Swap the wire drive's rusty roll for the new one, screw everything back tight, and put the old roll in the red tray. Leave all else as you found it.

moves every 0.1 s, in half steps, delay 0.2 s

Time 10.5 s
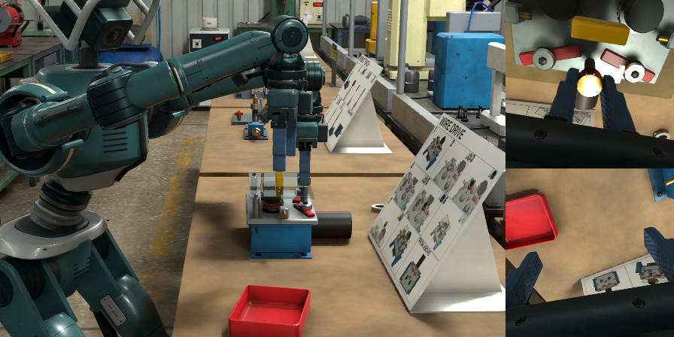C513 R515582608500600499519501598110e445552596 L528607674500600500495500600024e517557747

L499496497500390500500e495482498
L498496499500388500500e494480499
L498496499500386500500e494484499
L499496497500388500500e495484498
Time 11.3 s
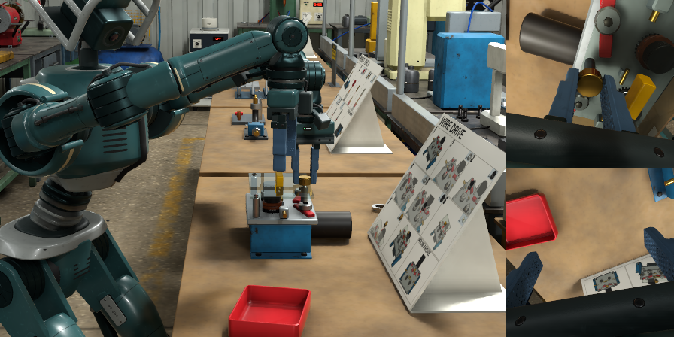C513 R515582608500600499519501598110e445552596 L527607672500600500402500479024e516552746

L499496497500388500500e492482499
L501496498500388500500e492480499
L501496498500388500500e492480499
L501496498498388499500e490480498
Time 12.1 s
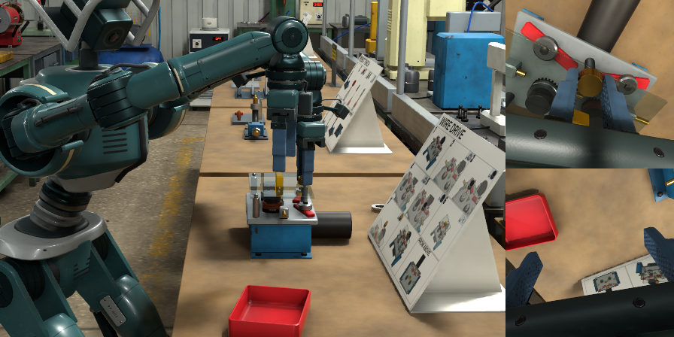C513 R515582608500600499519501598110e445553596 L529607672499600500535500406024e512544745

L500496500500390500500
L500496500500396500514
L500496500501436498509
L500498500500478500500
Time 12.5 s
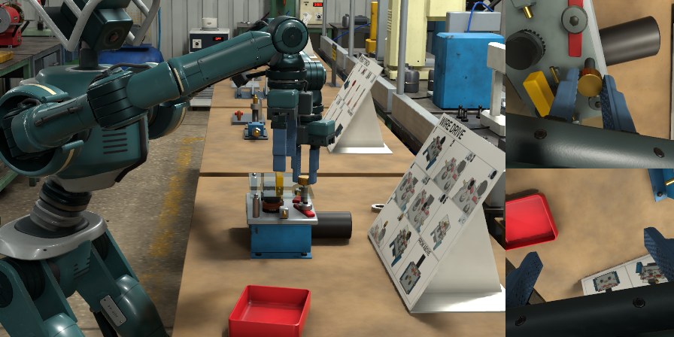C513 R515582608500600499519501598110e445552596 L530607673500600499594500465024e510540745

hold
hold
hold
L500500500500550500500e503504499
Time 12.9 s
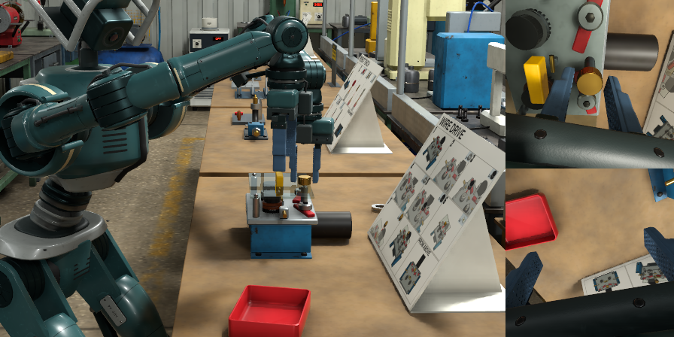C513 R515582608500600499519501598110e445552596 L530606673500600499599500484033e509538744

L500500500501598498500
L500500500501614498500
L500500500500616500500
L500500500500616500500
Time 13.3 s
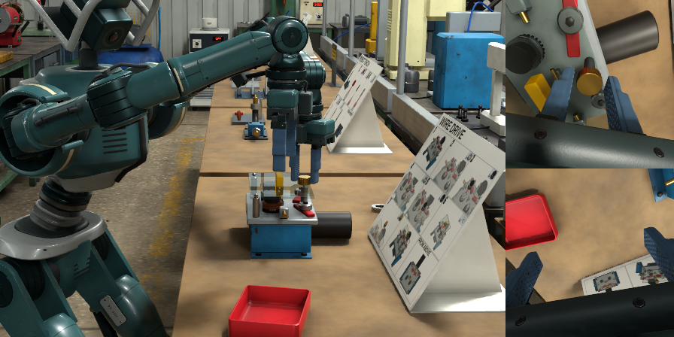C513 R515582608500600499519501598110e445552596 L530606672500600499580499440033e510540745

L500500500500614500500
L500500500500614500500
L500500500500616500500
L500502500500614500500e506512501
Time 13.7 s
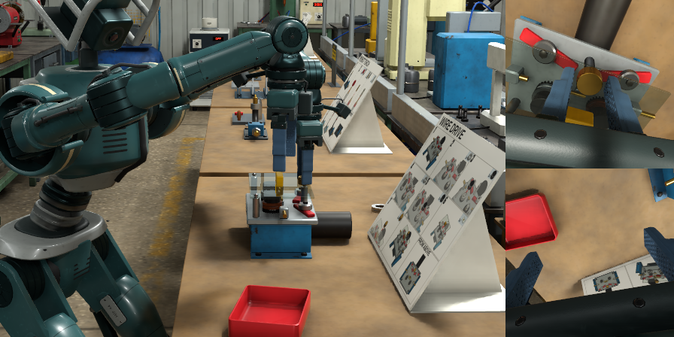C513 R515582608500600499519501598110e445552596 L529606671500600500503500400033e513545746

L501500498500614500500
L500500500500616500500
L499500502500614500500
L499500502500614500500
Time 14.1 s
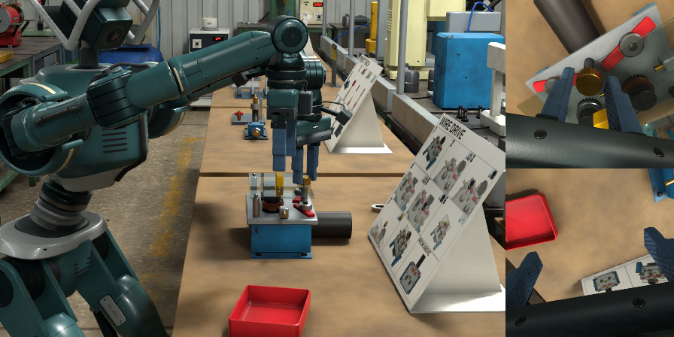C513 R515582608500600499519501598110e445552596 L528606671500600500425500434033e515549746

L500500500500616500500
L500500500500616500500
L498500499500614500500e502508501
L498500499500616500500e502506501
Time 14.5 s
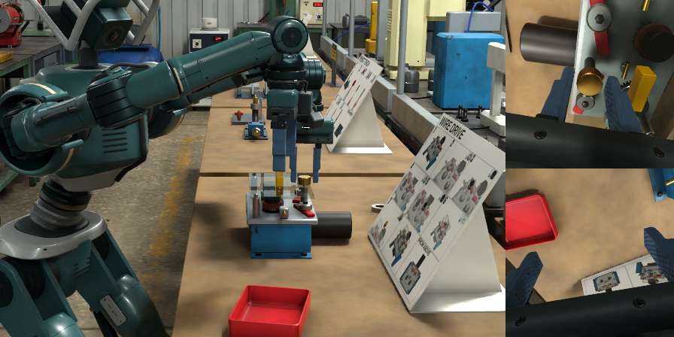C513 R515582608500600499519501598110e445552596 L527606672500600500401500517033e516553747

L500500500500616500500e504510500
L502502501500616500500e504514500
L500500500500614500500e503514499
L500500500500614500500e503512499
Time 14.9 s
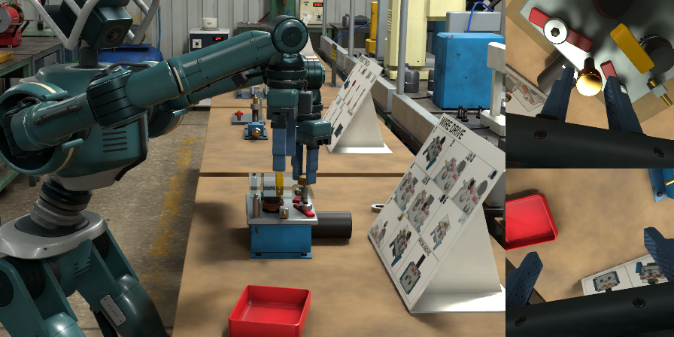C513 R515581608500600499519501598110e445552596 L527606673500600500451500587033e517555747

L501500498500606500466e503510499
L500500500500562500500
L500500500500508500500
L500498500500450500500
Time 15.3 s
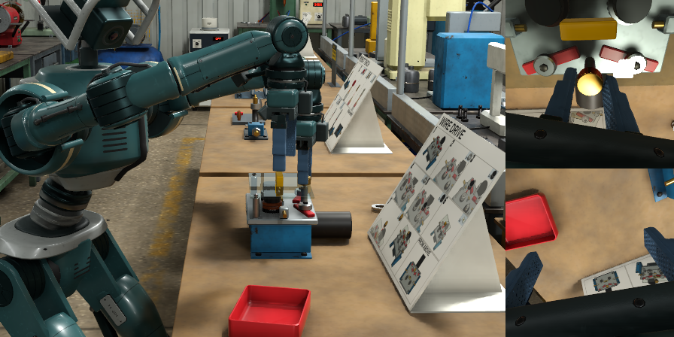C513 R515581608500600499519501598110e445552596 L528606674500600500528500596025e518558747

L500498500500406500500
L500498500500388500500
L500500500500386500500e496484500
L500498500500384500500e494482499
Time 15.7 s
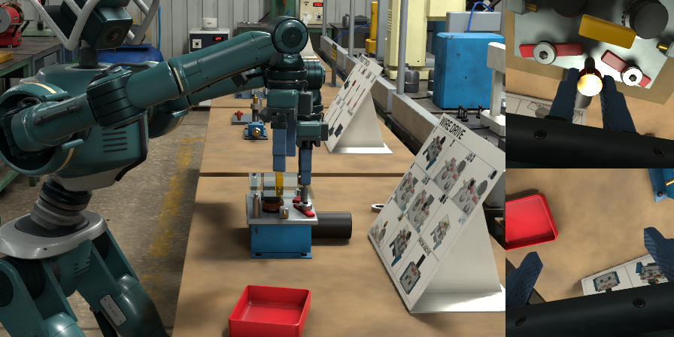C513 R515582608500600499519501598110e445552596 L528606673500600500483500599024e518558747

L500498500500386500500e496486500
L500500500500386500500e496486500
L500500500500384500500
L500500500500386500500
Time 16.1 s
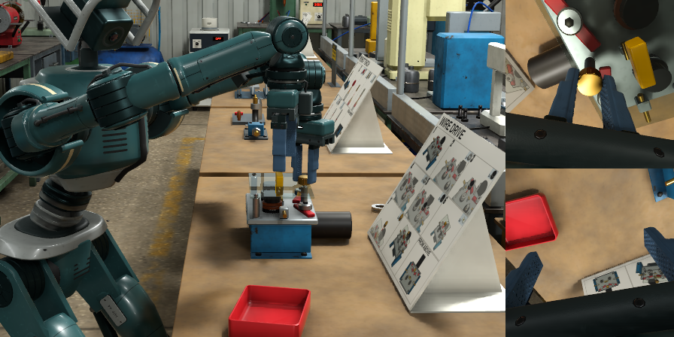C513 R515582608500600499519501598110e445552596 L527606672500600500413500549024e517554747

L498500499500386500500
L498500499500386500500
L498500499500386500500e494480499
L498500499500384500500e492478499
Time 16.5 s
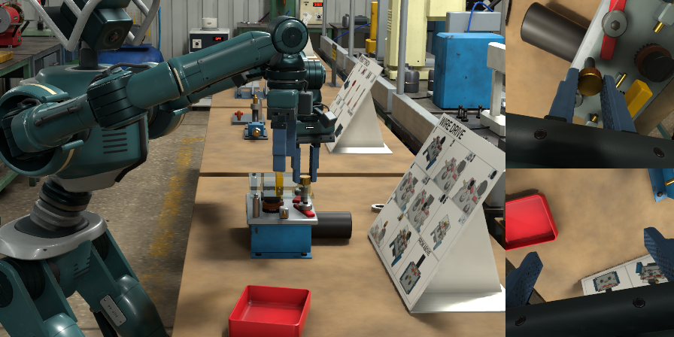C513 R515582608500600499519501598110e445552596 L528606672500600500407500464024e516552747

L498500499500386500500e492480499
L500500500500386500500
L500500500500386500500
L500500500500386500500
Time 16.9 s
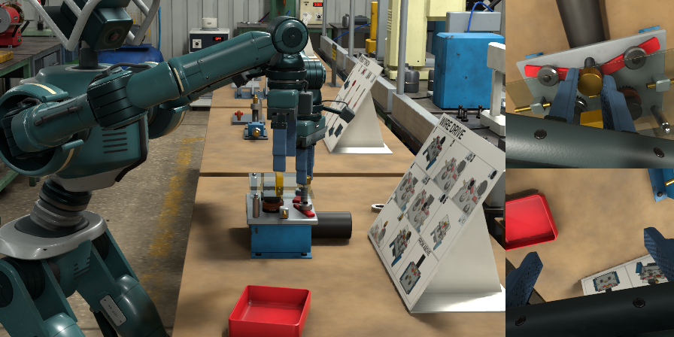C513 R515582608500600499519501598110e445552596 L529606671500600500468500405024e514547746

L498500499500386500500
L498500499500386500500
L498500499500386500500e485474493
L498500499500386500500
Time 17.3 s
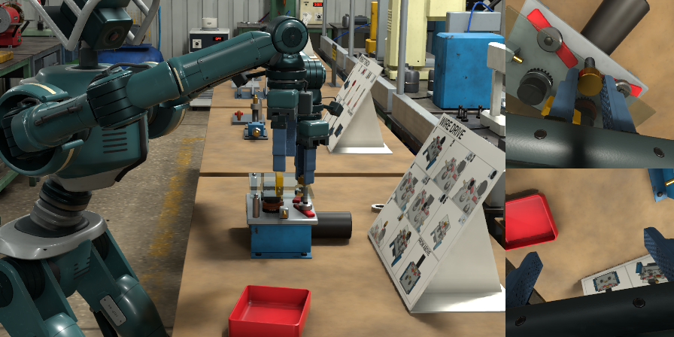C513 R515582608500600499519501598110e445552596 L529606672500600500553500415024e512544746

L498500499500392500514
L500500500500434500510
L502498501500478500500
hold
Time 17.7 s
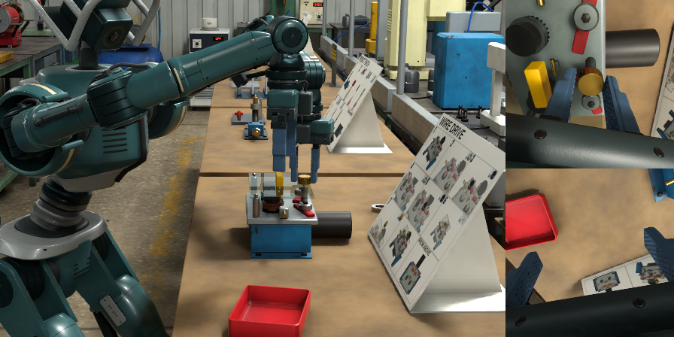C513 R515582608500600499519501598110e445552596 L529606673500600500598500479034e509538744

hold
hold
L500500500500550500500
L500500500500600500500
L500500500500614500500
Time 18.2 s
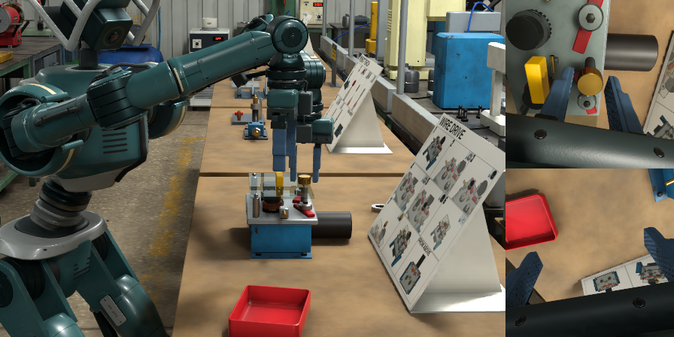C513 R515582608500600499519501598110e445552596 L529606673500600500599500483034e509538744

L500500500500614500500
L500500500500614500500
L501500498500616500500e507516503
L501500498500616500500e505514502
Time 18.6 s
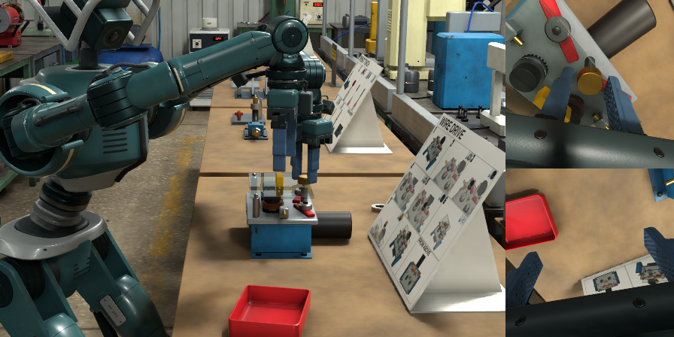C513 R515582608500600499519501598110e445552596 L529606672500600500556500417034e512543745

L502500501500614500500e507516503
L499502502500614500500e509518504
L500500500498616499500e507518503
L500500500500616500500e505518502
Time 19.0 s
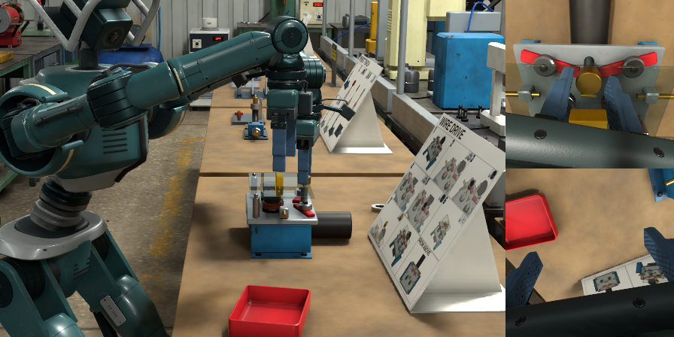C513 R515582608500600499519501598110e445552596 L529606671499600500471500404034e514547746

L500500500500616500500e506516501
L500500500500614500500
L500502500500616500500
L500502500500614500500
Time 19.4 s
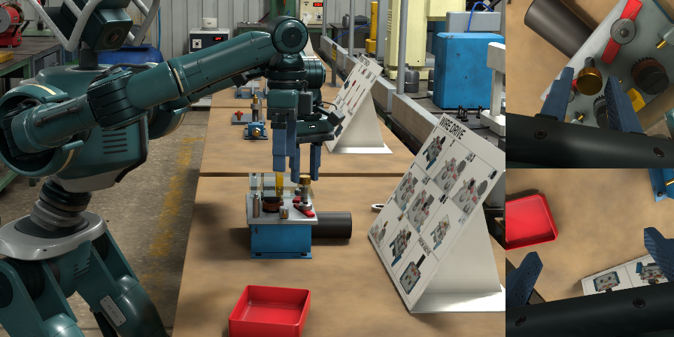C513 R515582608500600499519501598110e445552596 L528606671500600500407500463034e515551747

L500500500500614500500
L500500500500616500500
L499500502500614500500e502508501
L500500500500616500500e502506501
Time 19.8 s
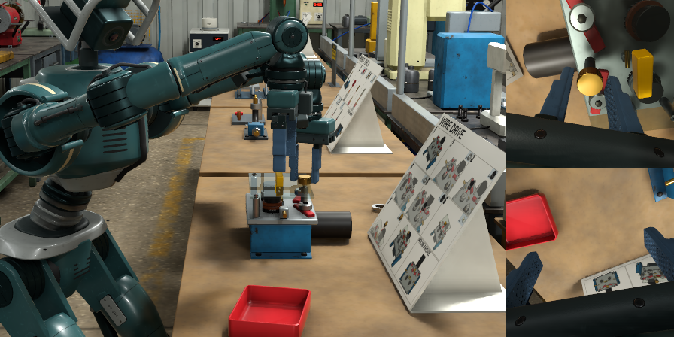C513 R515582608500600499519501598110e445552596 L527606672500600500412500548034e517555747

L500500500500616500500e503510499
L500500500500614500500e503512499
L500500500500608500465e503510499
L500500500500564500500
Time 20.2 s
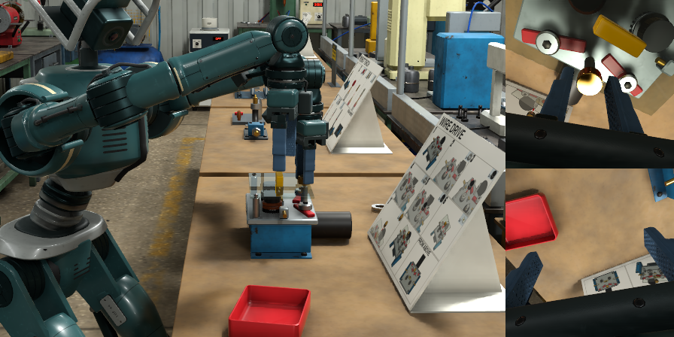C513 R515582608500600499519501598110e445552596 L527606673500600500482500598034e517557747

L498500499500508500500
L498500499500448500500
L498500499500406500500
L498500499502388501500
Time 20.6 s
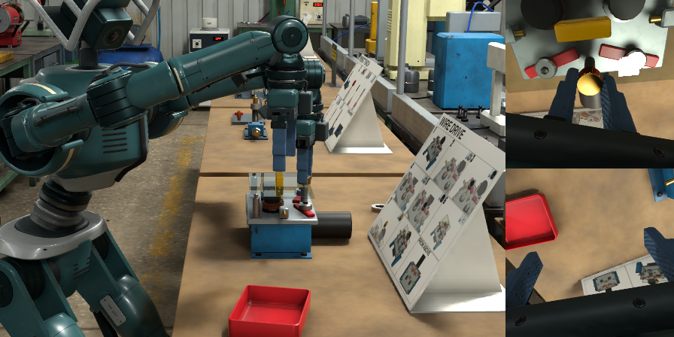C513 R515582608500600499519501598110e445552596 L528606674500600500528500596025e518558747

L500500500500386500500
L500500500500386500500e496484500
L500500500500386500500e496482500
L500500500500386500500e496484500
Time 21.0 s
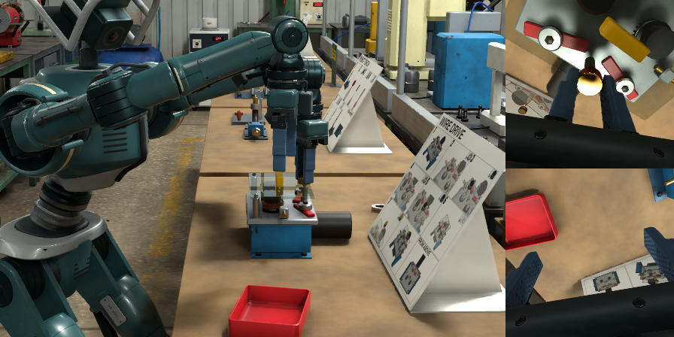C513 R515582608500600499519501598110e445552596 L527606673500600500451500587024e517556747

L500498500500386500500e496484500
L500498500500386500500e494486499
L500498500500386500500e494486499
L500498500500386500500e495484498
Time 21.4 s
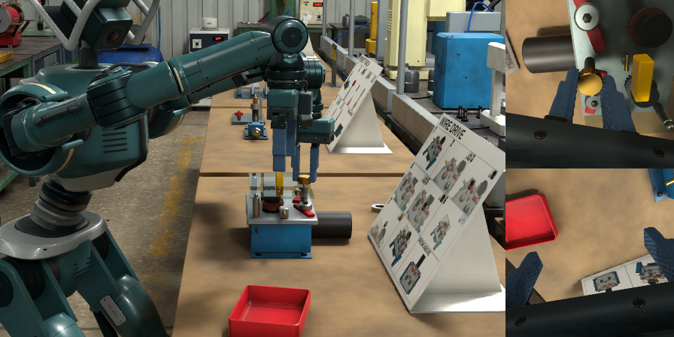C513 R515582608500600499519501598110e445552596 L527606672500600500402500518024e516553747

L500498500500386500500e494482499
L500498500500386500500e495482498
L500500500500386500500e495482498
L500498500500384500500e492482499
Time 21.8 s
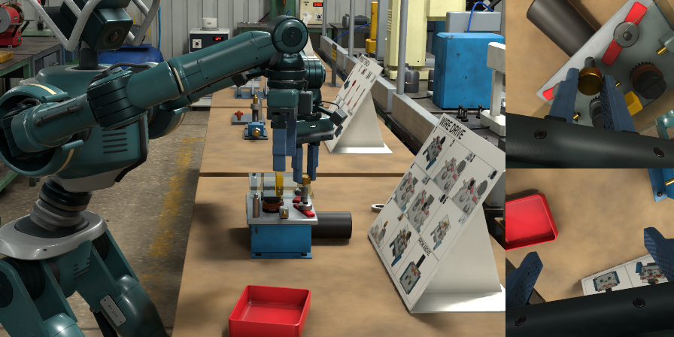C513 R515582608500600499519501598110e445552596 L528606671500600500423500436024e515549746

L500498500500384500500e490482498
L500498500500386500500e490480498
L498498499500386500500
L498500499500386500500
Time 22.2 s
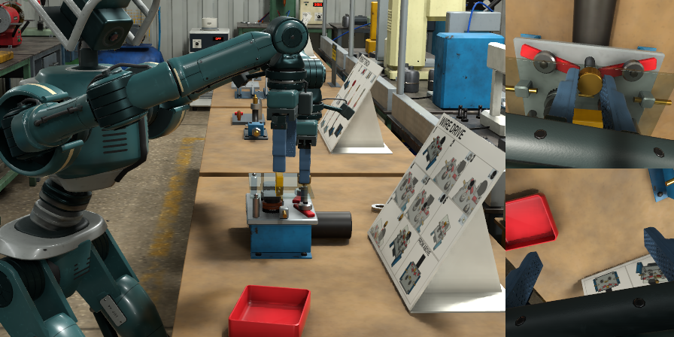C513 R515582608500600499519501598110e445553596 L529606672500600500501500400024e513545746

L498500499500384500500
L498500499500386500500
L500500500500394500515
L500500500500434500510
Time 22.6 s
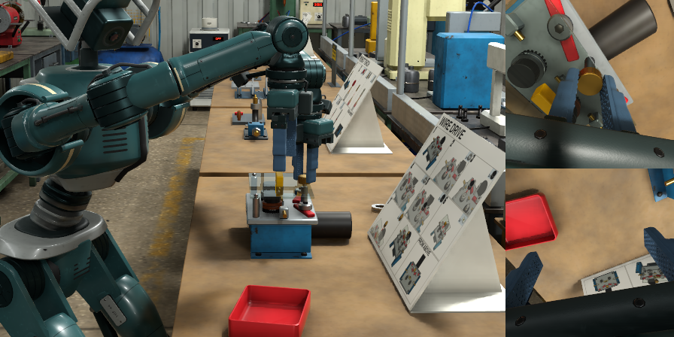C513 R515582608500600499519501598110e445552596 L530606672500600500578500437024e511541745

L500500500
hold
hold
hold
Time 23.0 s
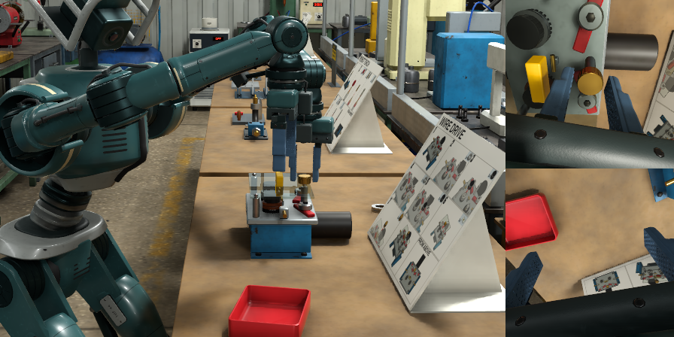C513 R515582608500600499519501598110e445552596 L529606673500600500599500483034e510539744

L500500500500548500500
L499500502500596500500
L499500502500610500500e508516506
L500500500500610500500e507514503
L500500500500612500500
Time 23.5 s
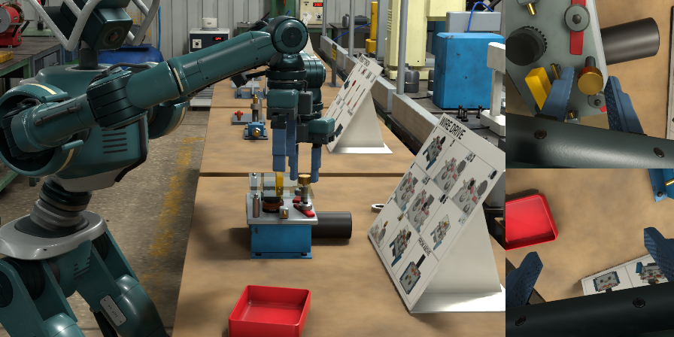C513 R515582608500600499519501598110e445552596 L529606673500600500586500449034e511541745

L500500500500612500500
L500500500500612500500
L500500500500612500500
L502500501500612500500
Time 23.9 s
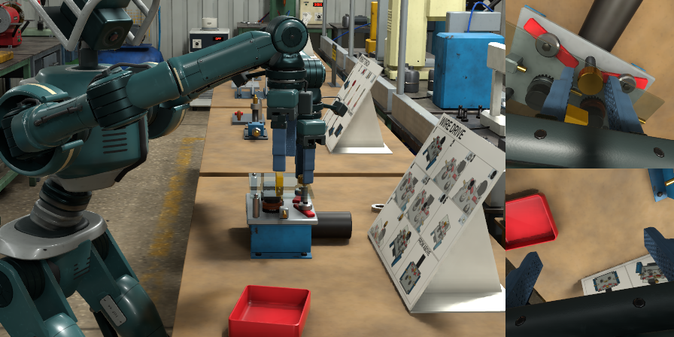C513 R515582608500600499519501598110e445552596 L529605672499600500518500402034e513545746

L502500501500614500500e505512502
L500500500500612500500
L500500500500612500500
L500502500500612500500
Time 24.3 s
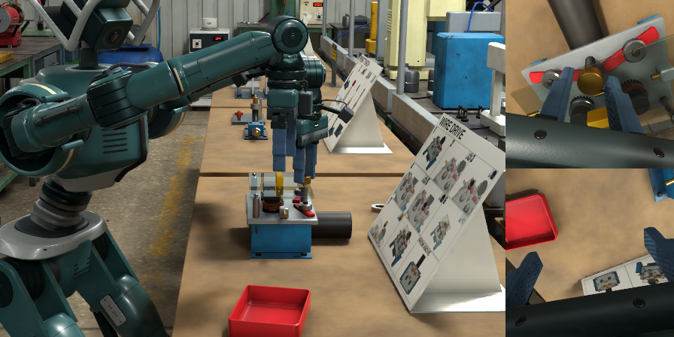C513 R515582608500600499519501598110e445552596 L528605672500600500436500423034e515549746

L501502498499612502500
L501500498500612500500
L500500500500612500500e504508502
L500500500500612500500e502508501
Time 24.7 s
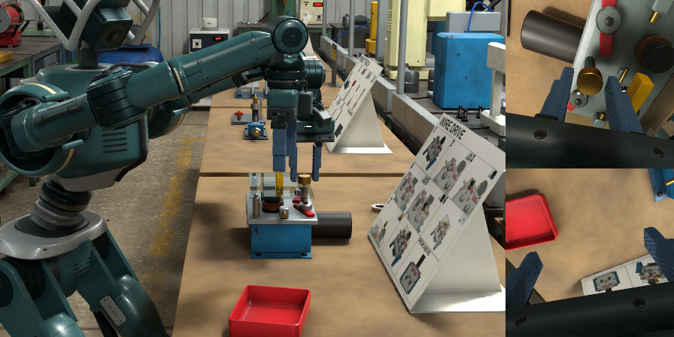C513 R515582608500600499519501598110e445552596 L527606672500600501400500498034e516553747

L498500499500612500500e502512501
L500500500500610500500e503512499
L500500500500612500500e504510500
L500500500500612500500e504512500
